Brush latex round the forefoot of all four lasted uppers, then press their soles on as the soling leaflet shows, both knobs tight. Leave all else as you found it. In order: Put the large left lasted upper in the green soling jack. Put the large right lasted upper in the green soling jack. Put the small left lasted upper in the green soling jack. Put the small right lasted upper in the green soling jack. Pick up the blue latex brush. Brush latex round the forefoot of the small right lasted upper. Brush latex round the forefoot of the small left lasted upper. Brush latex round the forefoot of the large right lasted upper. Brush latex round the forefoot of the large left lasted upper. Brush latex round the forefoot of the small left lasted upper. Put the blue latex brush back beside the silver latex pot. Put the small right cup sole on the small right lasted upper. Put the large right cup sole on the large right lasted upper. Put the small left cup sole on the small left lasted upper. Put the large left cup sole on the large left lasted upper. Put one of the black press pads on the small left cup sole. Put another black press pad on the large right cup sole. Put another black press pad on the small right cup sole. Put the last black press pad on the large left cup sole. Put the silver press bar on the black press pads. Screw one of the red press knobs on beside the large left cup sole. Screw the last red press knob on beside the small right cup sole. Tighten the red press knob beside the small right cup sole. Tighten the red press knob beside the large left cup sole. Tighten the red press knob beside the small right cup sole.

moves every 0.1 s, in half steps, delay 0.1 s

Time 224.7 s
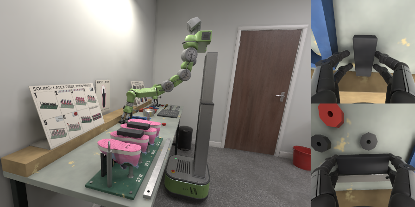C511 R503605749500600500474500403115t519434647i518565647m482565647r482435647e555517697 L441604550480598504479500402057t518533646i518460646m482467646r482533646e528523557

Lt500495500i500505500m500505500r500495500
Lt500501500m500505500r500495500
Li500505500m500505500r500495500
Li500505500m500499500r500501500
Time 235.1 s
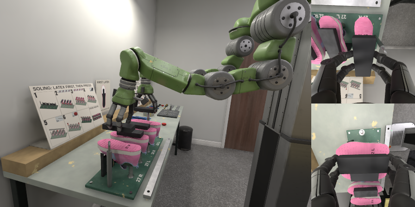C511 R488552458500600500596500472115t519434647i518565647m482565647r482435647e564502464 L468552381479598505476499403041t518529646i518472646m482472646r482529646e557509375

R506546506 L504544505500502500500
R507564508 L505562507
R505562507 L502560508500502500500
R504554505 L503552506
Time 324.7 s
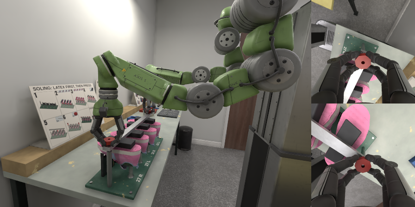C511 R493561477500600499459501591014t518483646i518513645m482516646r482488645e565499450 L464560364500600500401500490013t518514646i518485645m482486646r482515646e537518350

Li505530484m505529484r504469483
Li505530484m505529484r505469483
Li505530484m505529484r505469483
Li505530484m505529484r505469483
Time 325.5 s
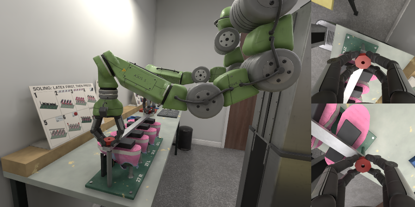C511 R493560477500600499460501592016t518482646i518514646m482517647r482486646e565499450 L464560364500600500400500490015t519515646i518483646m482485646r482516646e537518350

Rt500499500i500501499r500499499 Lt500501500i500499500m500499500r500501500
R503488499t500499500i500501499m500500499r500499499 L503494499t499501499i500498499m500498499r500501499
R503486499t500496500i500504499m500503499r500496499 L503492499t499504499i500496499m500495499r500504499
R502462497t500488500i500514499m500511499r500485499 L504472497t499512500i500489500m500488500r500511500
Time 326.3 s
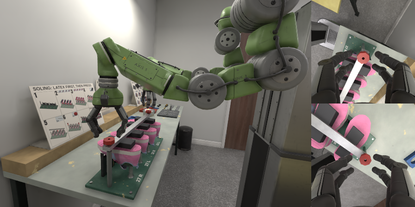C511 R491548471499600500447499585050t518467646i518533646m482531646r482466646e563503449 L465550358500600500403500475060t518539646i518463646m482464646r482535646e539509349

R481496419499420497500i500498501r500503501 L518494407500430500500t500499501
R482502417499420497500 L520502402501428498500
R482500417500420500500 L519498403500426500500
R482502417500420500500 L519492405498426499500
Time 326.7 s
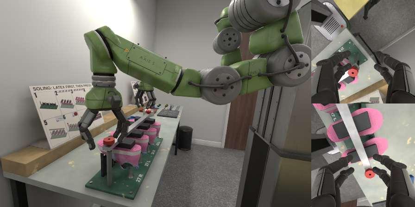C511 R487548454500600501410500543047t518469646i518532647m482531646r482469647e561505444 L469549339499600501428500431060t518538647i518462646m482462646r482537646e543507344

R481500419498420499500 L520482406498428499500
R480500420498420499500 L519474405498428499500
R480500420500420500500 L519468405498428499500
R481498419499420502500 L517468411498432499500
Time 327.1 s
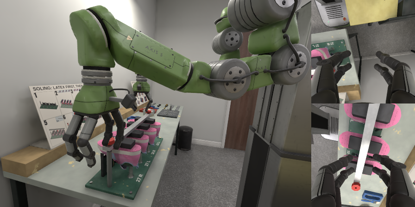C511 R482548437501600501401501487047t518469646i518531647m482531646r482469647e556506439 L472545319500600501472501404059t518538647i518462646m482462646r482537646e544502339

R483498420497420501500 L516470422498440499500
R483500420498420499500 L513476439498454499500
R480500420500420500500 L511482456498466499500
R478502419499420502500 L508490477500480500500
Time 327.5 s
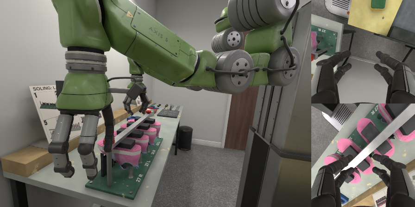C511 R478548420501600501424501435047t518469646i518531647m482531646r482469647e551507433 L475540305500600501507501400059t518538647i518462646m482462646r482537646e542499335

R481504419499420502500
R483506420498420499500
R481504419498420499500
R481504419499420502500
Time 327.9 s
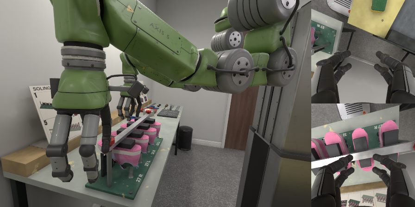C511 R473550403501600501471501404047t518469646i518531647m482531646r482469647e544507426 L475540304500600501511501401059t518538647i518462646m482462646r482537646e542499335

R479504418499420502500
R481504419499420502500
R481504419497420501500
R481506419497420501500
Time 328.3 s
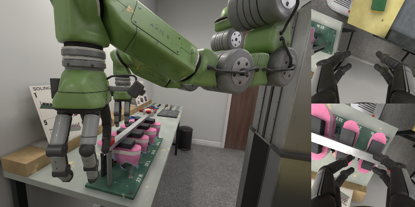C511 R469551386501600501528501404047t518469646i518531647m482531646r482469647e537506417 L475540304500600501510501401059t518538647i518462646m482462646r482537646e542499335

R481504419499420502500
R483504424499424502500
R483504431499432502500
R487502445499446502500
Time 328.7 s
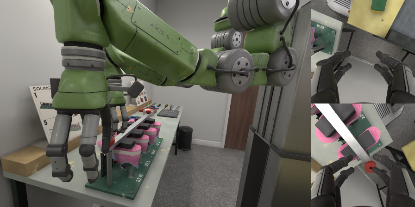C511 R465553370501600501573500432047t518469646i518531647m482531646r482469647e531500407 L475540304500600501510501401059t518538647i518462646m482462646r482537646e542499335

R492500461498460503500
R497500480496478503500
R500500496497492501500
hold
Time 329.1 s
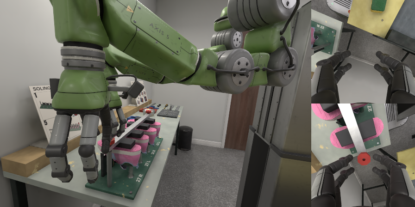C511 R463553364500600500585500447047t518469646i518531647m482531646r482469647e529498404 L475540304500600501510501401059t518538647i518462646m482462646r482537646e542499335

hold
hold
hold
hold
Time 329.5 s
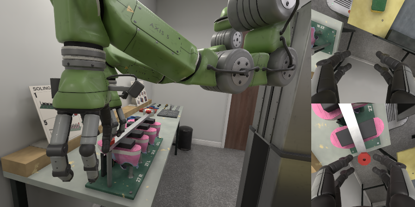C511 R463553364500600500585500447047t518469646i518531647m482531646r482469647e529498404 L475540304500600501510501401059t518538647i518462646m482462646r482537646e542499335

R503500504
R504502505
hold
R503498502
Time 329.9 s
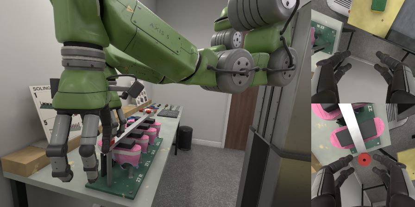C511 R463554364500600500585500447047t518469646i518531647m482531646r482469647e529498404 L475540304500600501510501401059t518538647i518462646m482462646r482537646e542499335

hold
Rt500503501i500496500m500497501r500503500
R506504501500498500500t500504501i500494500m500496501r500505500
R509510500t500505500m500495500r500505500
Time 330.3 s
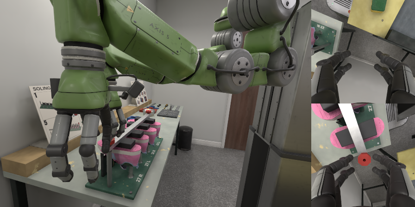C511 R463554364500600500585500447041t518471647i518528647m482530647r482471647e529498404 L475540304500600501510501401059t518538647i518462646m482462646r482537646e542499335

R509518500t500502499i500497499m500497499r500503499
R506522501t500508498i500489497m500489497r500510498
R503522502t500501500i500499500m500498500r500501500
R503518502t500504499i500494499m500494499r500506499
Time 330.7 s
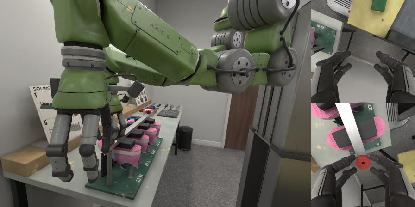C511 R464558364500600500585500448027t518477646i518521645m482522645r482478646e530500404 L475540304500600501510501401059t518538647i518462646m482462646r482537646e542499335

R503510502t500498501i500504501m500503501r500497501
R503504502
hold
hold
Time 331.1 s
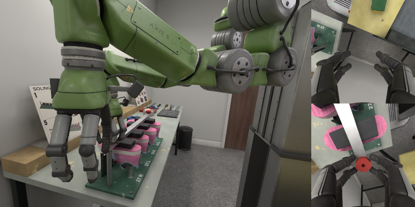C511 R464560364500600500585500448032t518476647i518524646m482524646r482476646e530500404 L475540304500600501510501401059t518538647i518462646m482462646r482537646e542499335

R503498502499502502500t500503500i500497500m500498500r500503500
R505498503499504502500t500505500i500496500m500496500r500505500
Rt500505500i500496500
R503498502t500505500i500496500m500496500r500505500
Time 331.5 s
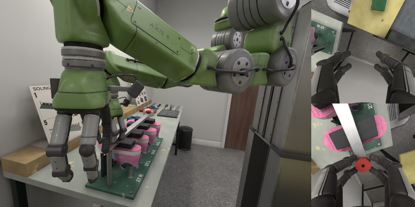C511 R464560364499600500584500446025t518480647i518521646m482521646r482479646e531501405 L475540304500600501510501401059t518538647i518462646m482462646r482537646e542499335

Rt500505500i500496500m500496500r500505500
Rt500505500i500496500m500496500r500505500
Rt501500500i500496500m500496500r500502500
R503498502500502500500t500502499i500499500m500499500r500502499
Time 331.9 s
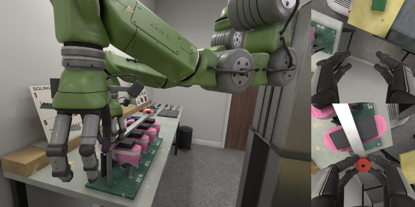C511 R464560364499600500584500446019t518483647i518518647m482518647r482483647e531501405 L475540304500600501510501401059t518538647i518462646m482462646r482537646e542499335

R503498502500514500500t500512495i500484494m500484494r500517493
R503498502500526500500t500522489i500471485m500471485r500530484
R503498502500534500500t500521490m500472486r500529485
R503498502500538500500t500522489i500471484m500469484r500530484
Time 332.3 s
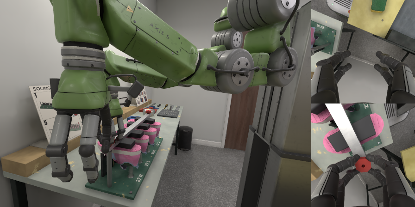C511 R464560364500600500576500435013t519485646i518514645m482516646r482486645e531501405 L475540304500600501510501401059t518538647i518462646m482462646r482537646e542499335

R503496502499540502500t499525487i500469482m500466481r500532482
R503496502499540502500t499527485i500466479m500463478r500535479
R503496502500534500500
R503496502500524500500
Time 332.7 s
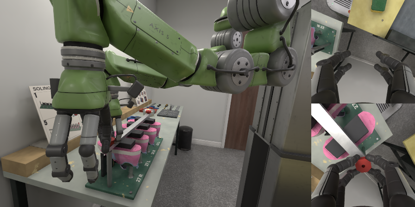C511 R464560364500600500558500418012t519486646i518514645m482516645r482487645e531500405 L475540304500600501510501401059t518538647i518462646m482462646r482537646e542499335

R503496502500518500500
R503496502500518500500
R503496502500518500500
R503496502499520502500
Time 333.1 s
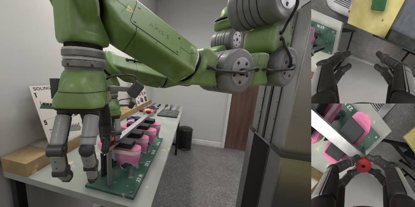C511 R464560364500600500549500413012t519486645i518514645m482517645r482487645e531500405 L475540304500600501510501401059t518538647i518462646m482462646r482537646e542499335

R503496502499528502500
R503496502500536500500
R503496502500534500500
R503496502500524500500m500462477
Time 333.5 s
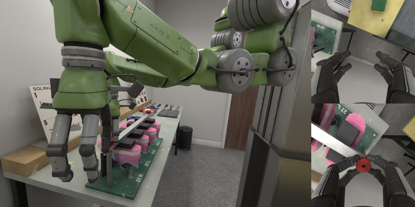C511 R464560364500600500533500406012t519486645i518514645m482517646r482487645e531500405 L475540304500600501510501401059t518538647i518462646m482462646r482537646e542499335

R503496502500520500500
R503496502500520500500
R503496502499520502500
R503496502499518502500
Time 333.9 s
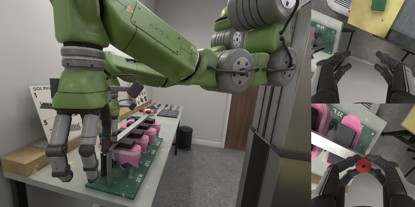C511 R464560364499600500523500403012t519486646i518514645m482517645r482487645e531499405 L475540304500600501510501401059t518538647i518462646m482462646r482537646e542499335

R502496501500518500500
R502496501500520500500
R502496501500520500500
R502496501499520502500
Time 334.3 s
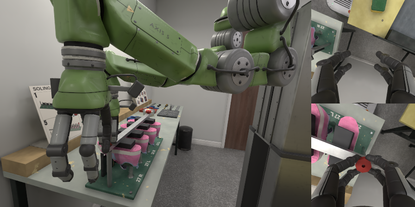C511 R464560364500600500515500401012t519486646i518514645m482517645r482487645e531499405 L475540304500600501510501401059t518538647i518462646m482462646r482537646e542499335

R502496501499520502500
R502496501500520500500r500533480
R502496501500520500500
R502496501500520500500
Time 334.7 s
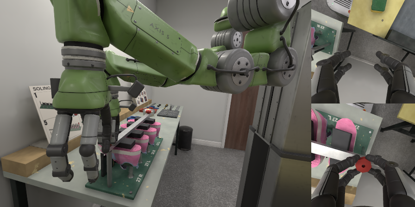C511 R464560364500600500506501400012t519486646i518514645m482517645r482487645e531498405 L475540304500600501510501401059t518538647i518462646m482462646r482537646e542499335

R502496501499522502500 Le493528496
R502496501499522502500 Le493528496
R502496501499520502500 Le493528496
R502496501500522500500 Le493528496
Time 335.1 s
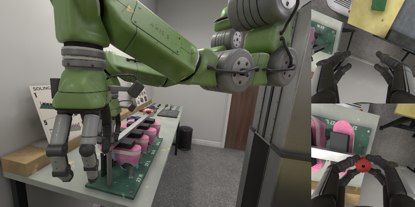C511 R464560364499600500496500400012t519486646i518513645m482517646r482487645e531499405 L475540304500600501510501401059t518538647i518462646m482462646r482537646e542499335

R502496501500532500500 Le493528496
R502496501500540500500 Le493528496
R502496501499536502500 Le493528496
R502496501499528502500 Le493528496
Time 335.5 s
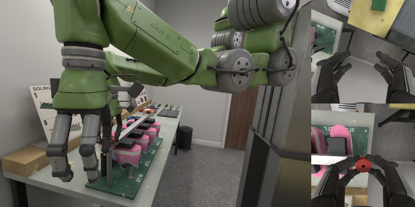C511 R464560364500600500478500403012t519485646i518513645m482517646r482487645e531498405 L475540304500600501510501401059t518538647i518462646m482462646r482537646e542499335

R502496501500522500500 Le493528496
R502496501500520500500 Le493528496
R502496501499520502500i501467480m501461476r501533481 Le493528496
R502496501499524502500 Le493528496
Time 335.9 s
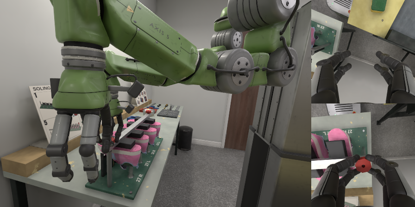C511 R464560364499600500468500405012t519485646i518513645m482517645r482487645e531498405 L475540304500600501510501401059t518538647i518462646m482462646r482537646e542499335

R502496501498532499500 Le493528496
R502496501498542499500 Le493528496
R502496501499548502500 Le493528496
R502496501499546502500 Le493528496
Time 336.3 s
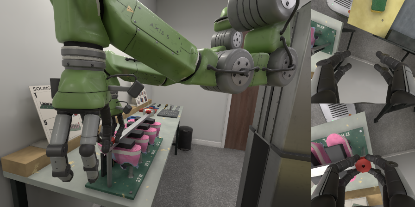C511 R464560364500600500449500414012t519485646i518513645m482517646r482487645e531497405 L475540304500600501510501401059t518538647i518462646m482462646r482537646e542499335

R502496501500538500500 Le493528496
R502496501500530500500 Le493528496
R503498502500494500500
hold
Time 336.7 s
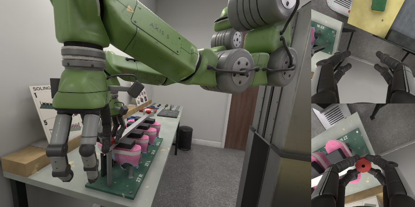C511 R464560364500600501442500419012t519485646i518513645m482517645r482487645e531497405 L475540304500600501510501401059t518538647i518462646m482462646r482537646e542499335

hold
hold
hold
R503498502499520502500
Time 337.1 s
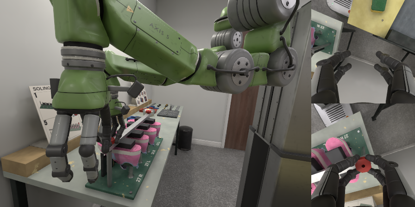C511 R464560364500600500444500417012t519485646i518513645m482516645r482487645e531497405 L475540304500600501510501401059t518538647i518462646m482462646r482537646e542499335

R502496501497534501500
R502496501497540501500
R501496503498540499500i501468481m501461475r501533480
R501496503500536500500i500467479m500463478r500535478
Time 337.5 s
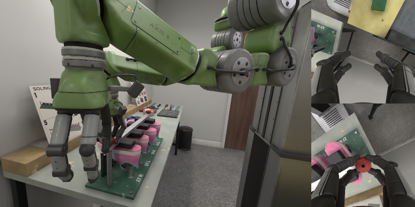C511 R464560364500600500429500429008t520488645i518512645m482517645r482487645e531496405 L475540304500600501510501401059t518538647i518462646m482462646r482537646e542499335

R503496504500528500500
R503496504499524502500
R503498502500500500500
hold
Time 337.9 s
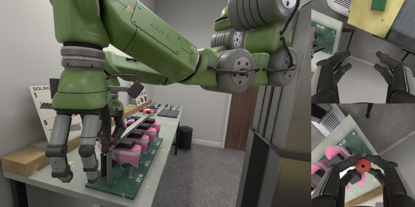C511 R464560364499600500425500434007t520489644i518512645m482517645r482487645e531496405 L475540304500600501510501401059t518538647i518462646m482462646r482537646e542499335

hold
hold
hold
hold
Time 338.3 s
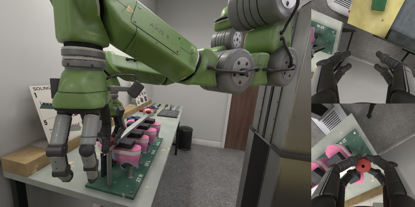C511 R464560364499600501427500432006t521490644i518512645m482516645r482487645e531496404 L475540304500600501510501401059t518538647i518462646m482462646r482537646e542499335

R503496504498516499500
R503496504498524499500
R503496504498522499500
hold
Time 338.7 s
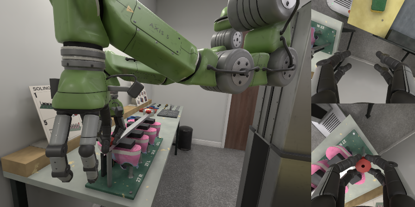C511 R464560364500600500422500437006t520490644i518512645m482517645r482487645e531495405 L475540304500600501510501401059t518538647i518462646m482462646r482537646e542499335

R503496504
hold
Rt498522488i500468480m500463479
R503494504t499511494i500479489m500475488r500523488
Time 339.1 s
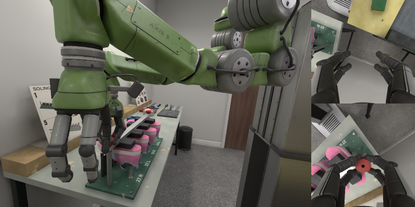C511 R464560364500600500422500437006t521490644i518512645m482517645r482487645e531495405 L475540304500600501510501401059t518538647i518462646m482462646r482537646e542499335

Rt499490500i500505499m500500498r500497498
R503492504t499476502i500523502m500519501r500478501
Rt499472502i500527502m500522501r500474501
R504490505t498476501i500528501m500522501r500473501
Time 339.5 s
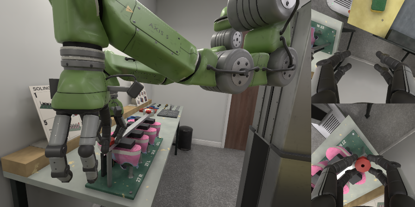C511 R464559364500600500420500439044t520469646i518529646m482530646r482471646e530495405 L475540304500600501510501401059t518538647i518462646m482462646r482537646e542499335

R505490503t498491500i500512500m500509500r500488500
R505466503t499500500i500502500m500502500r500498500
R513440505
R545432523500498500500i500497500
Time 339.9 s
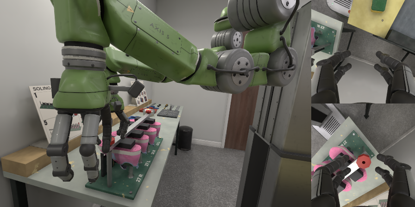C511 R465553365500600500419500441063t518461646i518540646m482539646r482460646e531493405 L475540304500600501510501401059t518538647i518462646m482462646r482537646e542499335

R580436545
R607448559501496498500r500501500
R615454564501496498500
R611464560502496497500
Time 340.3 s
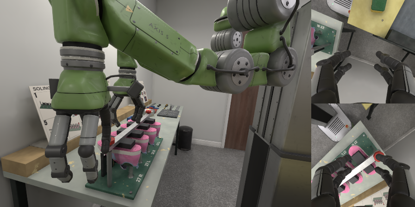C511 R483542375498600499421498439060t519462646i518538646m482538646r482462646e548498415 L475540304500600501510501401059t518538647i518462646m482462646r482537646e542499335

R597468552502496497500
R573476538
R552484526
R528492516502498497500
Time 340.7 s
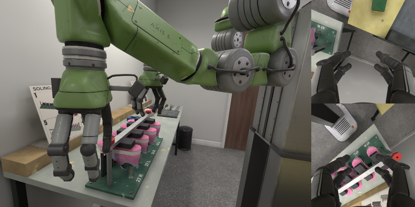C511 R499536383498600499422498438060t519462646i518538646m482538646r482462646e562497423 L475540304500600501510501401059t518538647i518462646m482462646r482537646e542499335

R512498507
hold
hold
hold
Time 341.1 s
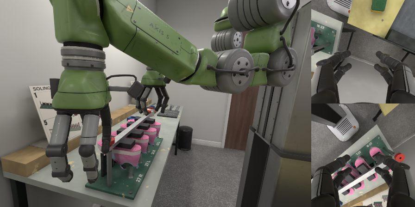C511 R500536384499600500422499437060t519462646i518538646m482538646r482462646e562497424 L475540304500600501510501401059t518538647i518462646m482462646r482537646e542499335

hold
hold
hold
hold
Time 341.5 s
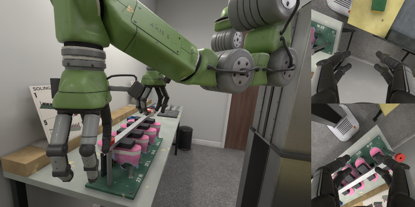C511 R500536384500600500422499437060t519462646i518538646m482538646r482462646e562497424 L475540304500600501510501401059t518538647i518462646m482462646r482537646e542499335

hold
hold
hold
hold
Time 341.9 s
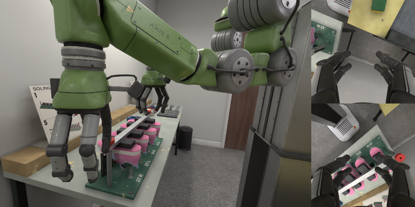C511 R500536384500600500422500437060t519462646i518538646m482538646r482462646e562497424 L475540304500600501510501401059t518538647i518462646m482462646r482537646e542499335

hold
hold
hold
hold
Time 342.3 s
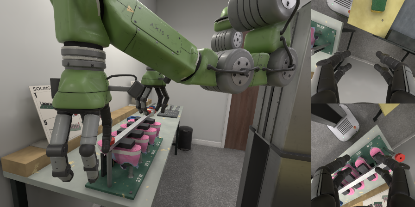C511 R500536384500600500422500437060t519462646i518538646m482538646r482462646e562497424 L475540304500600501510501401059t518538647i518462646m482462646r482537646e542499335

done
